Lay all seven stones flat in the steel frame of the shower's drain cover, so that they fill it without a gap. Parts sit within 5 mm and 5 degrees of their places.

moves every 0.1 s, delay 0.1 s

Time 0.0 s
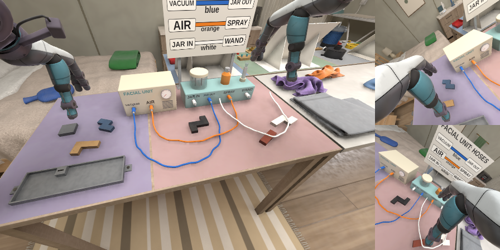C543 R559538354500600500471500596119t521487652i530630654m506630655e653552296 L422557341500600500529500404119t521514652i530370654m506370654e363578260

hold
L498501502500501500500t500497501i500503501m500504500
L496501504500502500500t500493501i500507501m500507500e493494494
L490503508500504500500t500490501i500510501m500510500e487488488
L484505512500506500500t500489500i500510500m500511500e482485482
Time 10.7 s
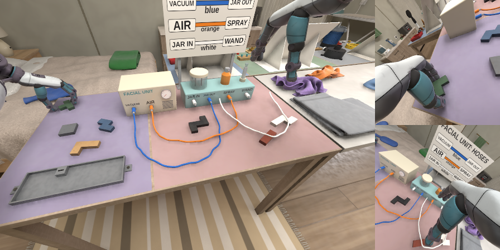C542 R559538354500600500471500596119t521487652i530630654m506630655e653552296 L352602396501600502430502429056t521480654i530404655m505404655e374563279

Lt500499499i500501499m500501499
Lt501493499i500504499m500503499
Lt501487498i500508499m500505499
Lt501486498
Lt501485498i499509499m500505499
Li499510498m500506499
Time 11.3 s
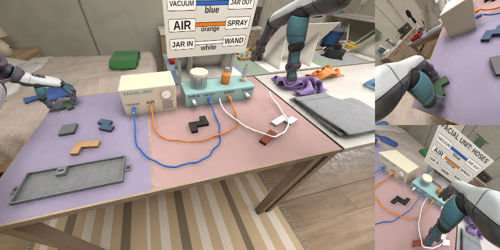C542 R559538354500600500471500596119t521487652i530630654m506630655e653552296 L352602396501600502430502429051t521478653i530407655m506407654e374563279

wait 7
L500500500
L500499500
L500497500
L500494500
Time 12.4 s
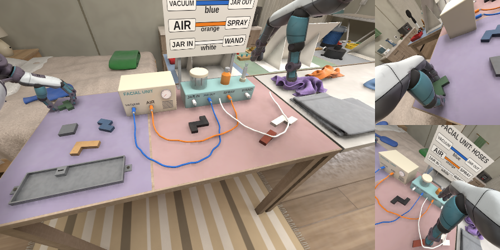C543 R559539354500600500471500596119t521487652i530630654m506630655e653552296 L352602396501600502430502429050t521478653i530408654m506408654e374563279

L500491500
L500490500
L500490500
L500491500e498493500
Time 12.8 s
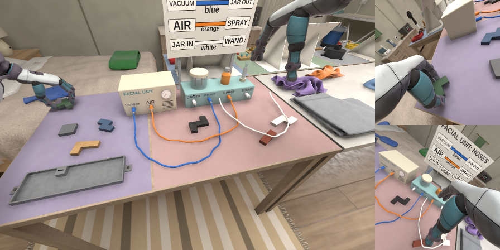C543 R559538354500600500471500596119t521487652i530630654m506630655e653552296 L352599396501600502430502429050t521478653i530408654m506408654e374562279

L500492500
L500494500
L500496500
hold
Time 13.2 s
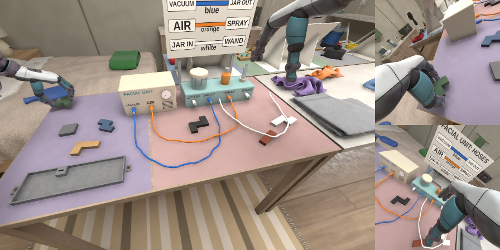C542 R559539354500600500471500596119t521487652i530630654m506630655e653552296 L352596396501600502430502429050t521478653i530408654m506408654e373560279

hold
L500499500
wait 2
L502497499
L504494496500501500500
L508489492t500485498i500509499
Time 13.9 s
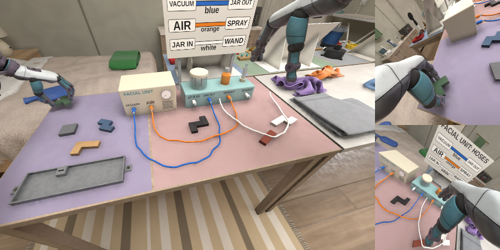C543 R559539354500600500471500596119t521487652i530630654m506630655e653552296 L353595396502600502430502429050t521478653i530408654m506408654e373560279

L513486488500502499500
L520487481500504499500
L526490474500505500500
L529496471499506500500e484522473
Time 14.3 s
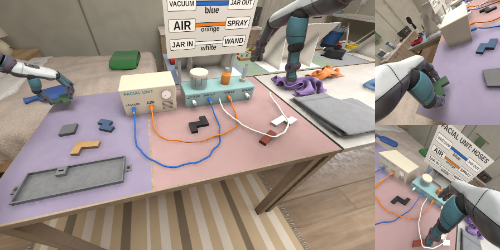C543 R559539354500600500471500596119t521487652i530630654m506630655e653552296 L358590391502600502427503431050t521478653i530408655m506408654e369565273

L530498471499506499500
L531500471499506498500
L531500471500506498500
L530501471499506499500
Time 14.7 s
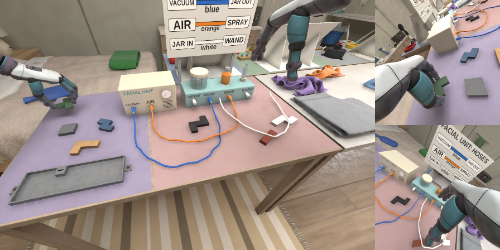C543 R559538354500600500471500596119t521487652i530630654m506630655e653552296 L369588380501600502423502437050t521478653i530408655m506408654e363573262

L529501471499506499500
L529500471499506499500
L530501470499506499500
L531501470499506499500e494509481
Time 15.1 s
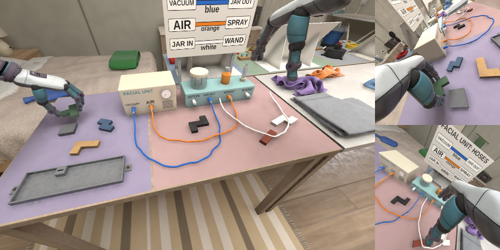C543 R559538354500600500471500596119t521487652i530630654m506630655e653552296 L383589367501600502417502444050t521478653i530408655m506408654e360580253

L532501471499506498500
L531500471499506498500
L531501471499506499500
L531501471500506499500
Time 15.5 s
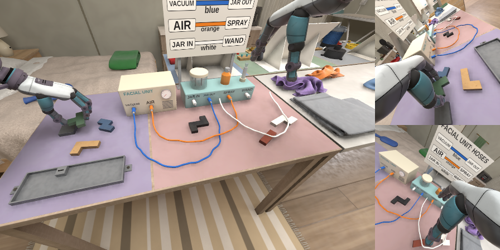C542 R559538354500600500471500596119t521487652i530630654m506630655e653552296 L395589356502600502413502450050t521478653i530408655m506408654e358584246

L532501472500507499500
L532500472499506499500
L532499471499506499500
L532500471499506499500
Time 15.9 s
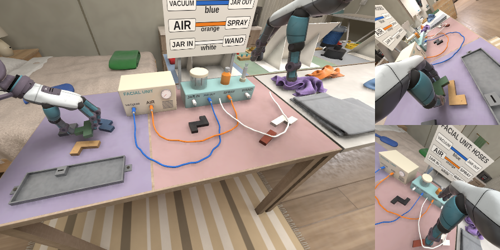C542 R559538354500600500471500596119t521487652i530630654m506630655e653552296 L410589342502600502409502459050t521478653i530408655m506408654e357588240

L532499471499506499500
L531499471499506499500
L531499471500506499500
L531501471500506499500
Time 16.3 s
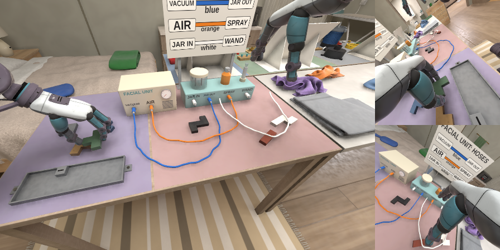C543 R559538354500600500471500596119t521487652i530630654m506630655e653552296 L423589330502600501406502467050t521478653i530408655m506408654e357591236

L530503471499506499500
L530504472499506499500
L528507474499506500500e501505495
L521513481
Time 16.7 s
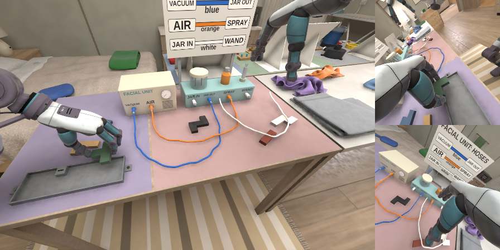C542 R559538354500600500471500596119t521487652i530630654m506630655e653552296 L436590318502600501403503475050t521478653i530408655m506408654e358593233

L513517488
L507516494
L503510497500501499500
L501504499
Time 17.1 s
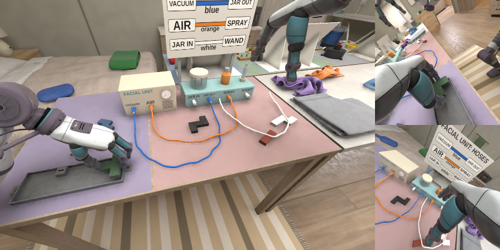C542 R559539354500600500471500596119t521487652i530630654m506630655e653552296 L442597312502600500402502478050t521478653i530408655m506408654e358596230

hold
hold
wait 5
L499500500
hold
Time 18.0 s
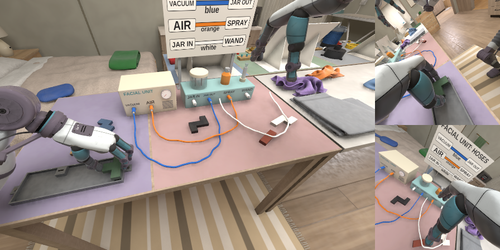C543 R559539354500600500471500596119t521487652i530630654m506630655e653552296 L443598311502600501402503479050t521478653i530408655m506408654e358597230

L499500500500499500500
L498500500
L498501500500499500500
L499502500
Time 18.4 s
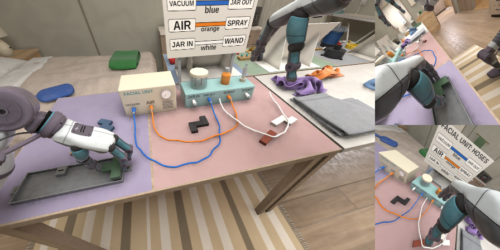C543 R559539354500600500471500596119t521487652i530630654m506630655e653552296 L442598311502600501402503478050t521478653i530408655m506408654e358597229

hold
L500501500
L500501500
hold
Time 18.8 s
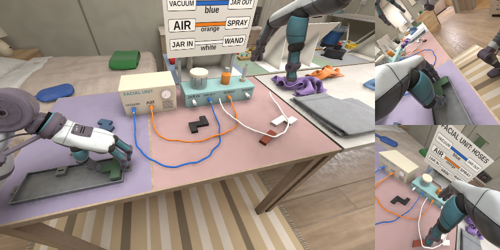C543 R559539354500600500471500596119t521487652i530630654m506630655e653552296 L442599311502600501403503478050t521478653i530408655m506408654e358597228

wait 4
L500500500
L500501500
hold
hold
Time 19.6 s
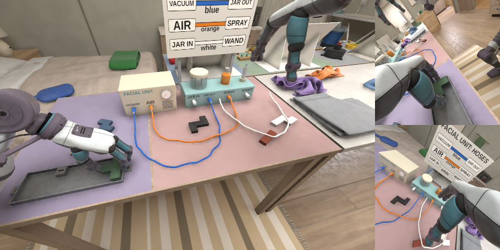C543 R559539354500600500471500596119t521487652i530630654m506630655e653552296 L442599311502600501403503478050t521478653i530408655m506408654e358597228

L501501499
hold
hold
hold
hold
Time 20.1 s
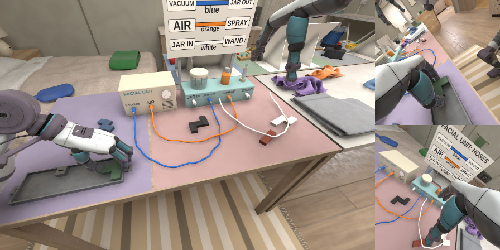C543 R559539354500600500471500596119t521487652i530630654m506630655e653552296 L442599311502600501403503478050t521478653i530408655m506408654e358597228

Lt501492499i500505499m500503499
Lt501500500i500501500m500501500
Lt500501500i500499500m500499500
hold
Lt499500500i500499500m500498500
Lt500502500i500496500m500497500
